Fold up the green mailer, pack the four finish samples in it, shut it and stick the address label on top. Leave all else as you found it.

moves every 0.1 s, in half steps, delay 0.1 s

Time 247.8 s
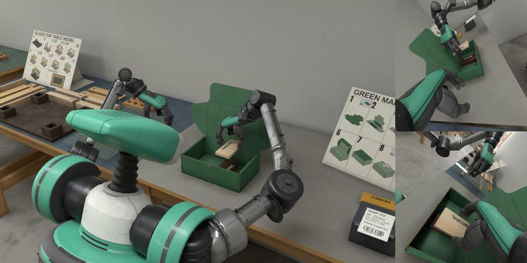C528 R527681546499600499417500555048t515513624i524577625m506577625r490542556l478541551e555665459 L464672574507600498403507523042t515482624i524425625m507425626r490460566l478461560e399687546

R495580507
R500564502
R498544500500500500500e505516493
R498528498
R500520498
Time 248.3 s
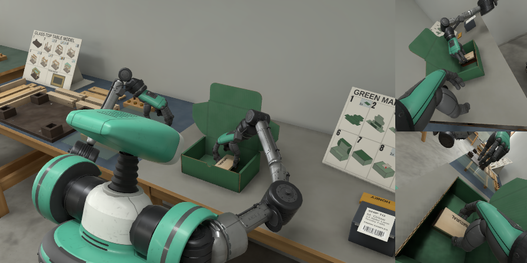C528 R526698548499600500416499555048t515513624i524577625m506577625r490542556l478541551e556672457 L465672574507600498403507523042t515482624i524425625m507425626r490460566l478461560e399687546

hold
R500506500
hold
hold
R500500500500500500500
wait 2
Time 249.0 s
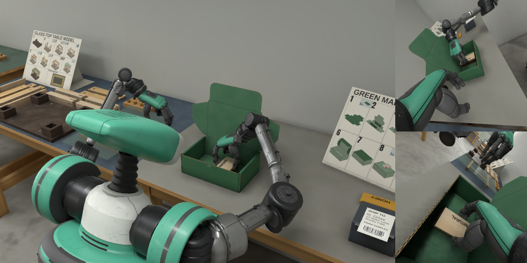C528 R526699548499600500416499555048t515513624i524577625m506577625r490542556l478541551e556672457 L465672574507600498403507523042t515482624i524425625m507425626r490460566l478461560e399687546

hold
R500498500
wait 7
Rt503542487i498478495r500501500
Rt501521497i499489499m500490498
Rt501500500i500501500m500500501r500499500
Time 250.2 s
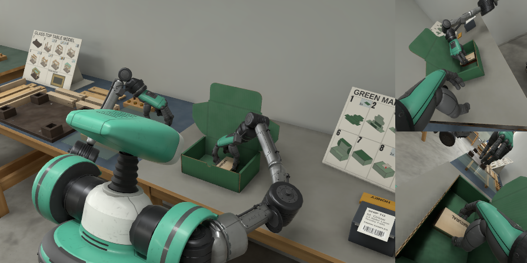C528 R526699548499600500416499555048t514513624i524577625m506577625r490543556l478541551e556672457 L465672574507600498403507523042t515482624i524425625m507425626r490460566l478461560e399687546

Rt500499500m500501500r500499500
Rt500499500i500502500m500501500
Rt500499500i500502500m500502500
Rt500498500i500503500m500503500
Rt501497500i500504500m500505500r500498502l500499501
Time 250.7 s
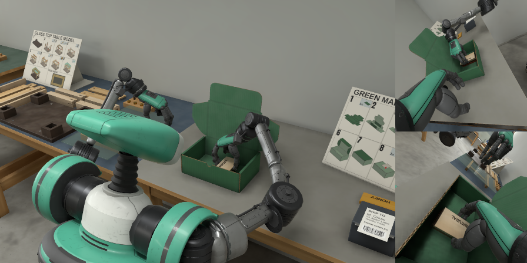C528 R526699548499600500416499555055t514510624i524580625m506580626r490542556l478541551e556672457 L465672574507600498403507523042t515482624i524425625m507425626r490460566l478461560e399687546

Rt501500500i500502500m500503500r500499506l501498505
R500490498t500496500i499506500m500507500r500499505l500499504
R501474496t500497500m500504500r500500504l500500505
R503446494r500500502l500499504
R503418494i500501500r500500502l501499504
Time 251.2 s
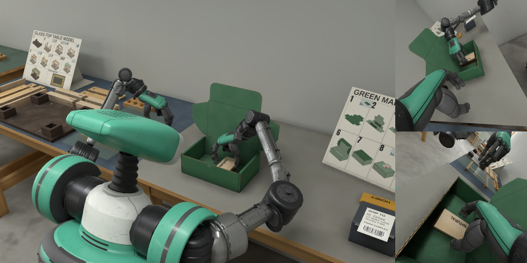C528 R526693547499600500416499555066t515506624i523587625m506587626r490540562l478540557e556670458 L465672574507600498403507523042t515482624i524425625m507425626r490460566l478461560e399687546

R508406487500502500500i500501500m500501500r500500502
R518410479500506500500r500500502
R547436459498512500500t500498500i500503500m500503500r500500502e522472465
R579466438498522500500t500499500i500501500m500501500r500500502e544488432
R604490422500530500500t500497500i500503500m500503500e556502408
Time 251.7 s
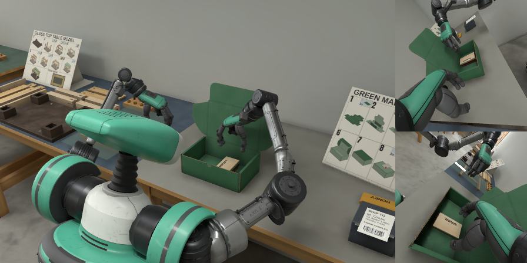C528 R536675539499600500422500562070t515505624i523589626m506589626r490540565l479539559e560662451 L464672574507600498403507523042t515482624i524425625m507425626r490460566l478461560e399687546

R612498415500532500500t500499500i500501500m500501500
R615500418500534500500t500496500i500504500m500504500
R618504427498536500500t500499500i500501500m500501500
R622508439498542502500t500497500i500503500m500503500e519502422
R626512452498546500500t500499500i500501500m500501500
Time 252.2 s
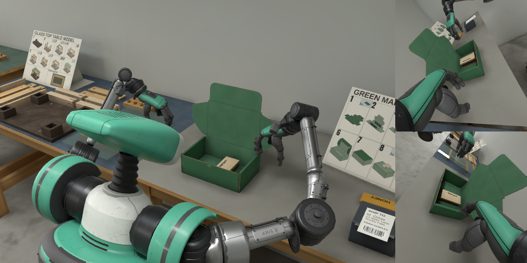C528 R565676519499600500446499584075t515502624i524592626m507592626r490540566l479539559e570665427 L465672574507600498403507523042t515482624i524425625m507425626r490460566l478461560e399687546

R628514461498550500500t500498500i500502500m500502500
R627518467498552500500
R627518471500554500500
R629518471500554498500
R629520471500554498500e501492484
